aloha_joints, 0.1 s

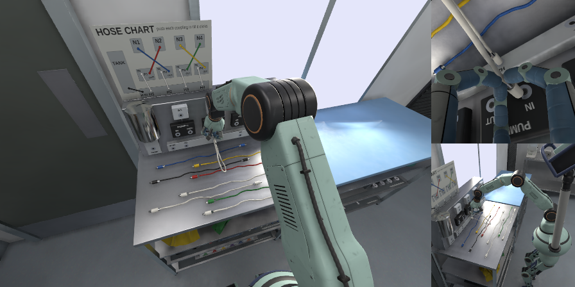R joints -4 38 78 -2 40 -24, 656 41 137, 31 0 -95, 83 50 27, 4, tips 0 -11 132, 13 2 134, -6 -1 132. Torso joints 291. Base. Head -15 45. Camera 49 189 696, 68 -18 -71, -26 -97 0
[-0.069, 0.659, 1.357, -0.041, 0.698, -0.426, 0.02, 0.000, -0.011, 0.132, 0.013, 0.002, 0.134, -0.006, -0.001, 0.132, 0.291, 0.000, 0.000, 0.000, -0.262, 0.784]

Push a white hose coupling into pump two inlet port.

[-0.077, 0.620, 1.453, -0.076, 0.535, -0.389, 0.00, 0.000, -0.006, 0.129, 0.000, -0.001, 0.127, 0.003, -0.002, 0.126, 0.291, 0.000, 0.000, 0.000, -0.264, 0.784]
